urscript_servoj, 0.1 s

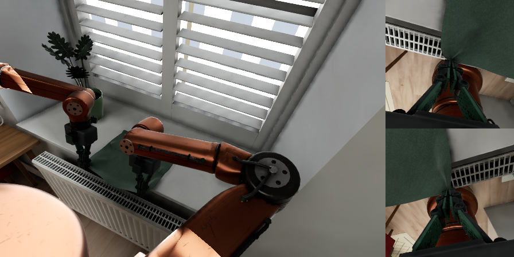R joints 126 64 -86 131 115 -78 90, 537 -87 51, -23 0 -97, -1 -100 0, 3. L joints 126 77 -99 115 -67 80 -121, 535 184 51, -22 0 -98, 0 -100 0, 2. Torso joints 23. Camera 248 -325 693, 73 21 -65, 38 -92 13
servoj([2.1909, 1.1139, -1.4964, 2.2805, 2.0134, -1.3652, 1.5730]) # right
rq_move(250) # right
servoj([2.2006, 1.3431, -1.7303, 2.0157, -1.1655, 1.4035, -2.1133]) # left
rq_move(252) # left
set_torso([0.023])

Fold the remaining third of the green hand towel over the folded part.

servoj([2.1919, 1.1170, -1.4900, 2.2840, 2.0391, -1.3675, 1.5707]) # right
rq_move(244) # right
servoj([2.2040, 1.3453, -1.7345, 2.0223, -1.1489, 1.4135, -2.1119]) # left
rq_move(248) # left
